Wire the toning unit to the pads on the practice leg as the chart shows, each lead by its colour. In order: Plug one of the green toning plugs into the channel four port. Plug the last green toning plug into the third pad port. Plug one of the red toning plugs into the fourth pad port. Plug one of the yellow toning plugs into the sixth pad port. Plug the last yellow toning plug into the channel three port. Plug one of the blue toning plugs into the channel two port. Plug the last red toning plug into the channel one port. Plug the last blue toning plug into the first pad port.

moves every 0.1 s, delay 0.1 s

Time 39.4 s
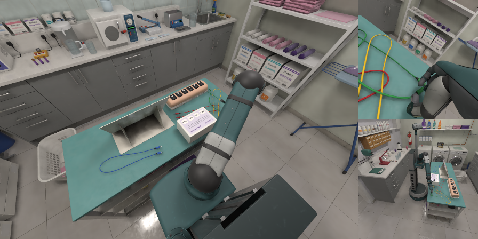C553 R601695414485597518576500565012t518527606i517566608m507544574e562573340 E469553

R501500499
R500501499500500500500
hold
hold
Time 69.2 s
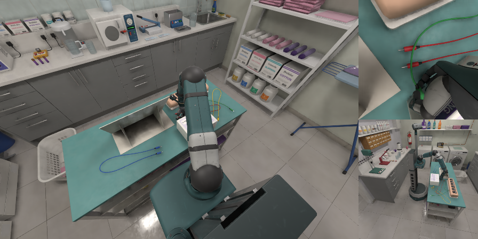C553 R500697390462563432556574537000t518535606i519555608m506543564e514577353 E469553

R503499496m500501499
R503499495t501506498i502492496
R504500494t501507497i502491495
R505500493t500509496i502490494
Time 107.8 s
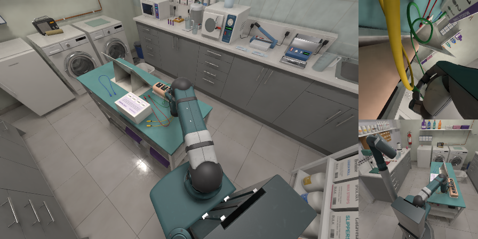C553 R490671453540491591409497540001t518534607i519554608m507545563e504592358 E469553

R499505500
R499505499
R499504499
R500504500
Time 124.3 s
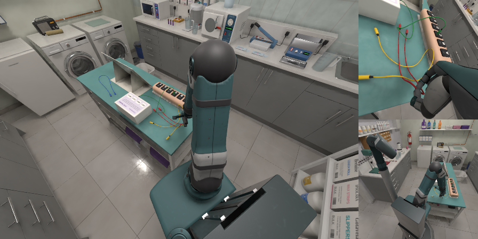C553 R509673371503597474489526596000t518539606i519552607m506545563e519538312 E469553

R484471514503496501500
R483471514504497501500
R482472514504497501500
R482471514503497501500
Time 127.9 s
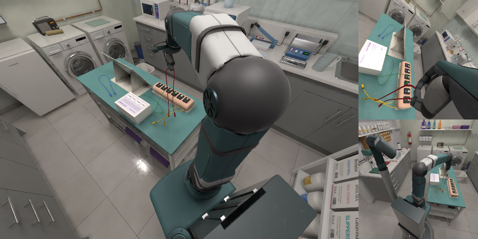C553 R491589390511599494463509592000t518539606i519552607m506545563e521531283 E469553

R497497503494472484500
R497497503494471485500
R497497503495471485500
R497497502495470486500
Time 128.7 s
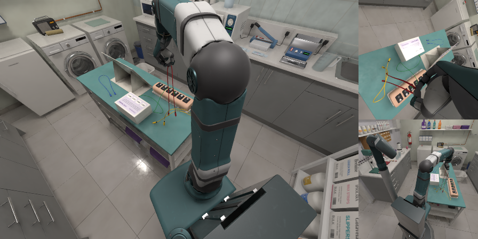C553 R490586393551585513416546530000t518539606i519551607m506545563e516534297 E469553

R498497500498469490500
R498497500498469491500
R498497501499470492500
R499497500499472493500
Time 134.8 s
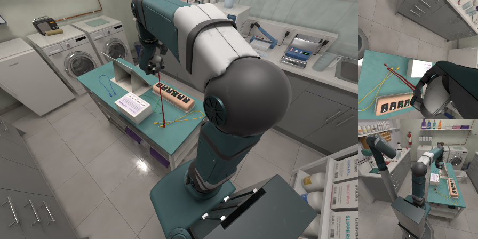C553 R478584373545581537413549500000t518539606i519551607m507545563e522531279 E469553

R487522483498507504500
R489521484498506503500
R490518486498505503500
R492514489499504502500
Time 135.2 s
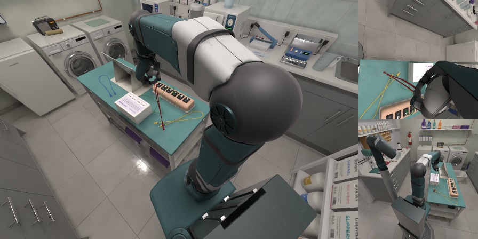C553 R474594366544584531411544507000t518539606i519551607m507545563e523531277 E469553

R495507493
hold
R499500499500500500500
hold
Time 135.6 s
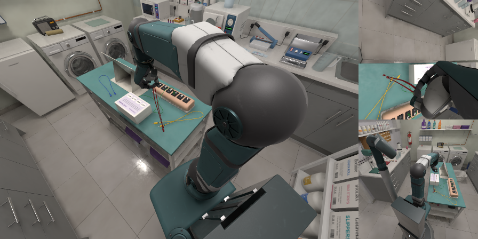C553 R473595365544585530410544508000t518539606i519551607m506545563e524531276 E469553

hold
hold
hold
hold
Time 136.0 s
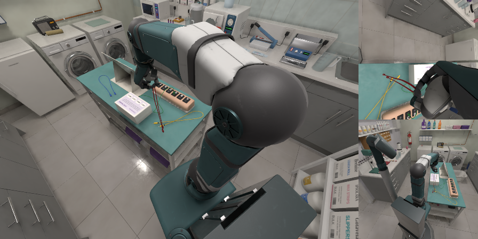C553 R473595365544585530410544508000t518539606i519551607m506545563e524531276 E469553

hold
hold
hold
hold
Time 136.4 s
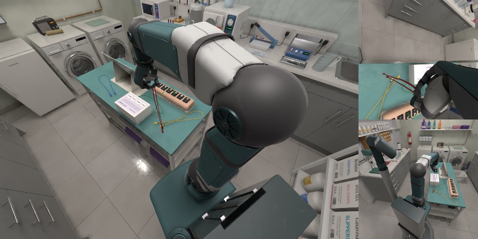C553 R473595365544585530410544508000t518539606i519551607m507545563e524531276 E469553

hold
hold
hold
hold
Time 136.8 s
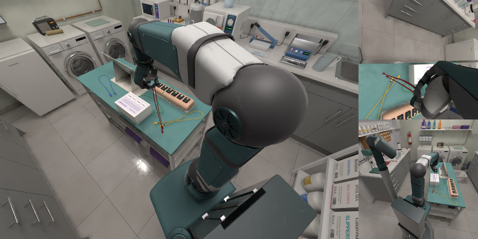C553 R473595365544585530410544508000t518539606i519551607m507545563e524531276 E469553

hold
hold
hold
hold
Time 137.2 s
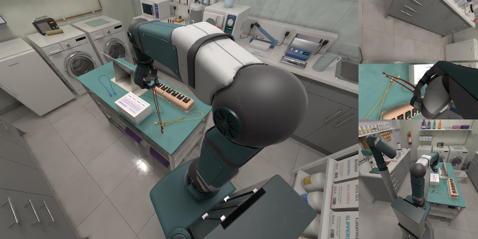C553 R473595365544585530410544508000t518539606i519551607m506545563e524531276 E469553

hold
hold
hold
R500501498
R500502496
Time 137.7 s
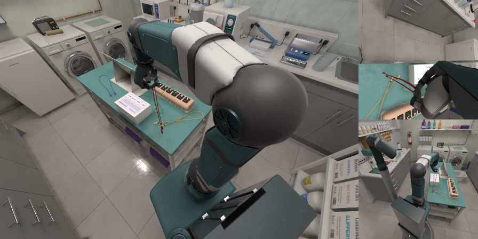C553 R473595364544585530410544508000t518539606i519551607m507545563e524531276 E469553

R500503495500499500500
R499503495
R498504494500499500500
R498504494500499500500
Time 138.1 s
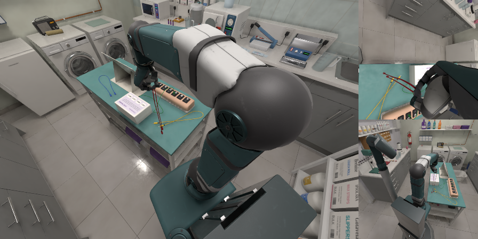C553 R473596363544585530410544507000t518539606i519551607m506545563e525531275 E469553

R499505494500499500500
R499505495500499500500
R499504495500499500500
R500504495500499500500
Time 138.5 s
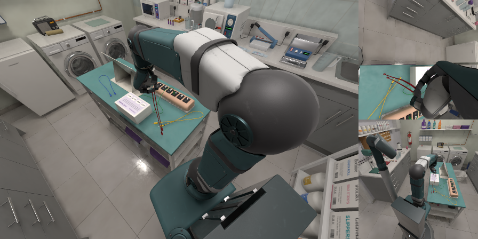C553 R472598360543585531410544505000t518539606i519551607m507545563e526531273 E469553

R503510497500498499500
R507517501
R513525504501498498500
R520528505502498498500
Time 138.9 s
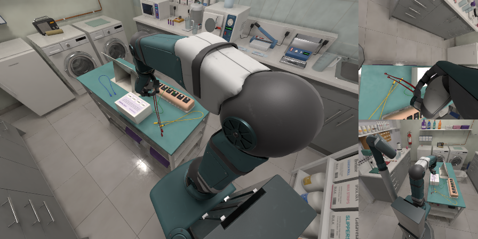C553 R474603360544584532411545504000t518539606i519551607m507545563e526531273 E469553

R525528506502498498500
R529526507502499497500
R532524508501500497500
R533522508502500497500
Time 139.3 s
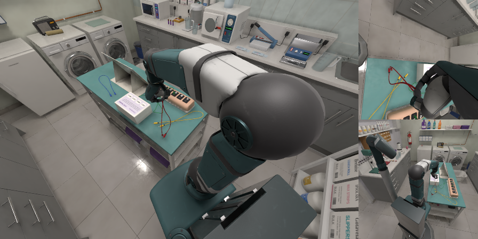C553 R484615363546582535412548503000t518539606i519551607m506545563e526531272 E469553

R533522509502500497500
R532523509501501497500
R532525510501501497500
R532526510501501497500
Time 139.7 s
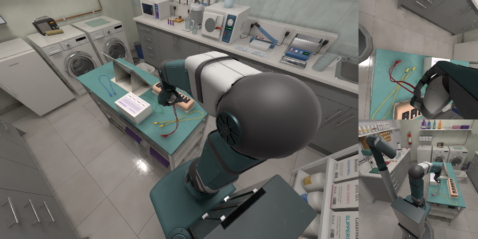C553 R499626367550579536415552505000t518539606i519551607m507545563e524531274 E469553

R532525509501501497500
R532524508501501497500
R531524508501501497500
R531524508501501497500
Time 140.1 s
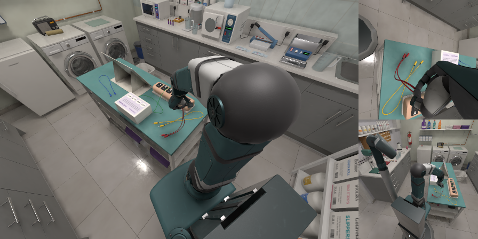C553 R511636370554576536417555507000t518539606i519551607m506545563e522531279 E469553

R531525508501501497500
R532526509501501497500
R532527509501501497500
R531528509500501497500
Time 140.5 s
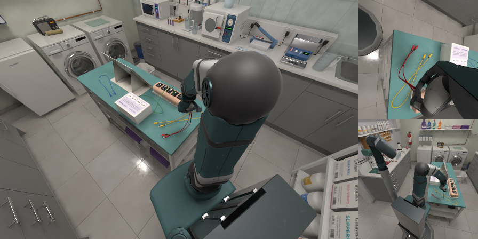C553 R523646373557574536419558509000t518539606i519551607m507545563e522532289 E469553

R530529507500501497500
R529530506500501497500
R529530506501501497500
R529530507501501497500
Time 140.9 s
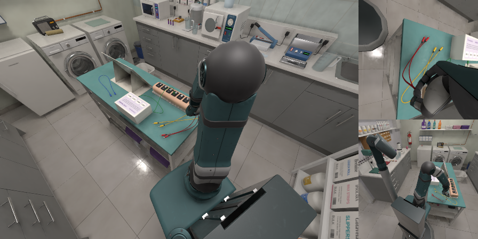C553 R533657375560572535421561509000t518539606i519551607m507545563e523534301 E469553

R529530507500501497500
R528529507
R527529508500501498500
R526530508500500498500
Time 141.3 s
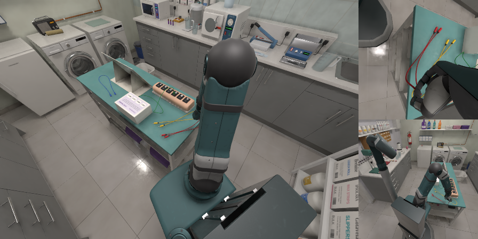C553 R545669378563570534424564510000t518539606i519551607m506545563e528540315 E469553

R525531508500500498500
R525531507500500498500
R525530506500501498500
R524530505500500498500
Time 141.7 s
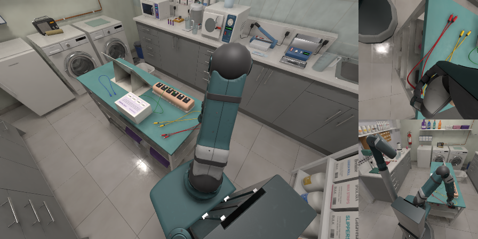C553 R555682381565568534426566510000t518539606i519551607m506545563e534548327 E469553

R523531505500500498500
R522533505500500498500
R520533504500500498500
R517531504500499498500
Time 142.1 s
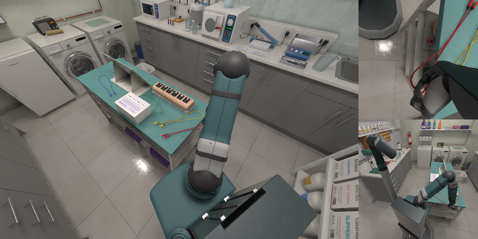C553 R565697383567566533428568510000t518539606i519551607m506545563e541558338 E469553

R513525503
R509519502500499499500
R505510501
hold
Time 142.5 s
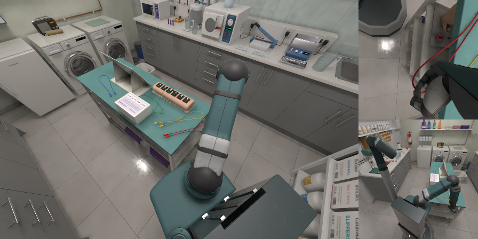C553 R569705384568565534429569509000t518539606i519551607m507545563e545565343 E469553

hold
hold
R501500501498494498500
R502500501497488496500
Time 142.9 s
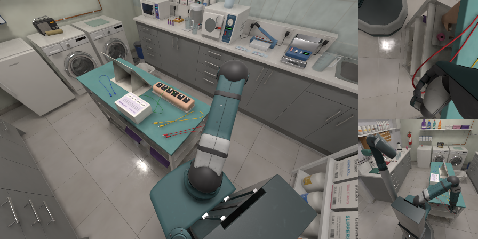C553 R569705385567565535429570507000t518539606i519551607m506545563e545565343 E469553

R502500502496483495500
R503500503495480494500
R504500503494478494500
R504500503495477494500
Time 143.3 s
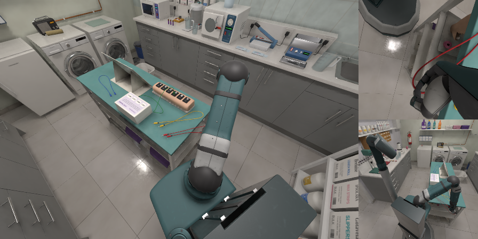C553 R570705386561563549436575483000t518539606i519551607m507545563e546566343 E469553

R504500503495477494500
R504501504495478494500
R504501503495479495500
R504500502496481496500
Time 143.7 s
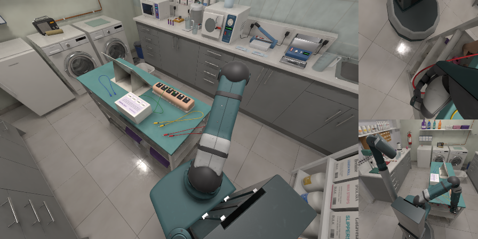C553 R571705388548562562452578460000t518539606i519551607m507545563e547567343 E469553

R503500502497485497500
R503500502498489498500
R502500501498494499500
hold
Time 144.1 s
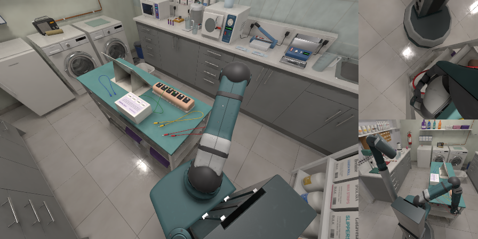C553 R572705389540563567462578450000t518539606i519551607m506545563e548567343 E469553

R500500500500500500500
R500500500
hold
hold
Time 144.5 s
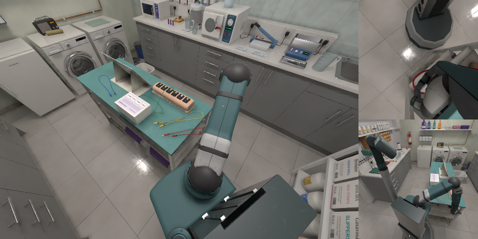C553 R572705389539563567462577449000t518539606i519551607m506545563e548567343 E469553

hold
hold
hold
R499496507495499502500
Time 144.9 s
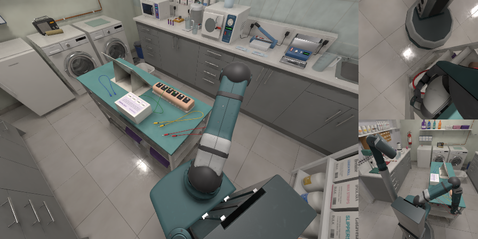C553 R572705389540563567462577449000t518539606i519551607m507545563e548567343 E469553

R496492516489497504500
R493488524483496506500
R491487528479496507500
R488489531477495508500
